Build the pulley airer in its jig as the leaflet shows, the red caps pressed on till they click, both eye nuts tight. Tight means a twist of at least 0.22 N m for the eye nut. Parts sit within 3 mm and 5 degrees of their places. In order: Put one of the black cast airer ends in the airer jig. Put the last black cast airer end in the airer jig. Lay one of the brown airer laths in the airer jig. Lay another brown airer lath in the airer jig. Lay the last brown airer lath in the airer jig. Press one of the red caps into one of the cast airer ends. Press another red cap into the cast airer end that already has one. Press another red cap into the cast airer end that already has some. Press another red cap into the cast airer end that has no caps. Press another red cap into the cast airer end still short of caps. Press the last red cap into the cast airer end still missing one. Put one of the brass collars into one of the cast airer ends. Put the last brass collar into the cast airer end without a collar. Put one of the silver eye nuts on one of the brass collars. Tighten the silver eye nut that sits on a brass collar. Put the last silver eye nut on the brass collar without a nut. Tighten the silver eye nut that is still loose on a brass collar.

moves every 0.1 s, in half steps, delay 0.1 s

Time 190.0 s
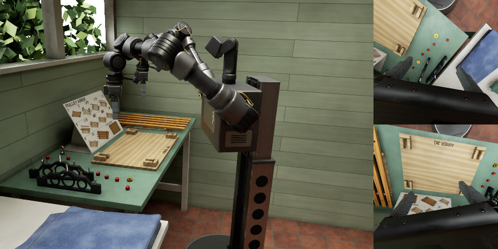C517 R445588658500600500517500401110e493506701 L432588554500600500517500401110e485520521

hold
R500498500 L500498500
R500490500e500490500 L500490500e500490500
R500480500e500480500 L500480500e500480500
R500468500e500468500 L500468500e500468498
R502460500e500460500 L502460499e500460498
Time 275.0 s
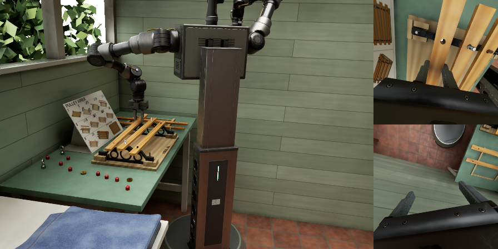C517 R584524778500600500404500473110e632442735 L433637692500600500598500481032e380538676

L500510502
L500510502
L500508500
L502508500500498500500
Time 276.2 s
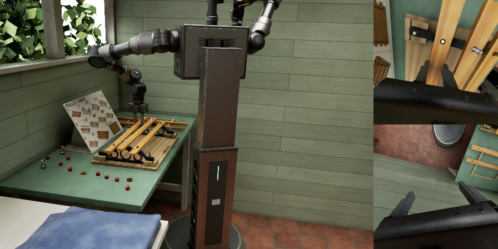C517 R584524778500600500404500473110e632442735 L433641692500600499598500480032e381540676

L500512500
L500512500
L500512500
hold
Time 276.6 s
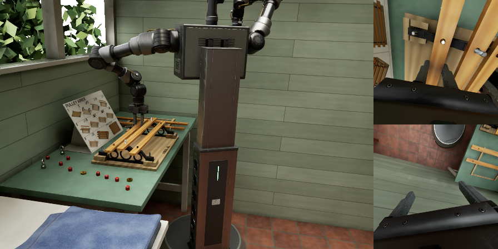C517 R584524778500600500404500473110e632442735 L433644692500600499598500480032e382542676

L500500500
hold
hold
hold
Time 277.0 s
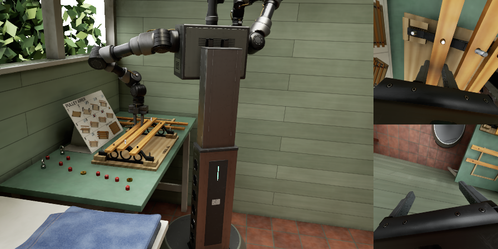C517 R584524778500600500404500473110e632442735 L433644692500600500598500480032e381542676

hold
hold
L500502502506500499500
L500504502509500498515
L500504502509500498500
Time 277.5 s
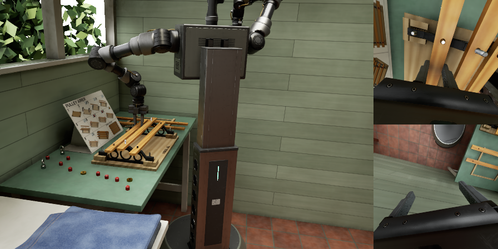C517 R584524778500600500404500473110e632442735 L433644692500600501598500480032e381542675

hold
hold
hold
hold
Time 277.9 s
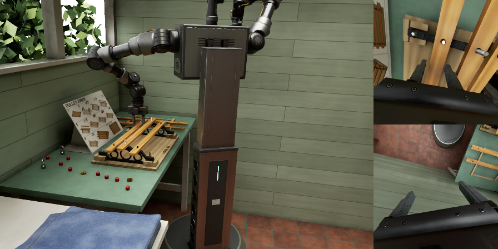C517 R584524778500600500404500473110e632442735 L433645692501600504598500480047e381542672

hold
hold
hold
hold
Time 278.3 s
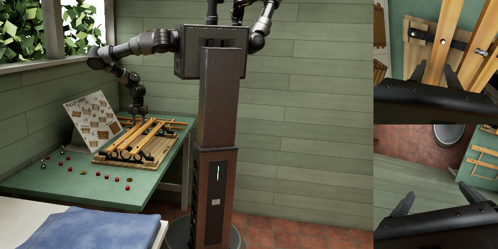C517 R584524778500600500404500473110e632442735 L433644692501600504598500480047e381542672

L498480500
L497460503500498500500
L493448523500484500500
L487452548498468500500
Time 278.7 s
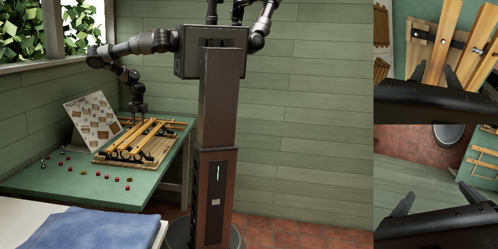C517 R584524778500600500404500473110e632442735 L432640693501600504598500481047e380540672

L472456582498448501500
L460462608496434501503
L452476622496426499500e514470561
L452494626496422499500e518480564
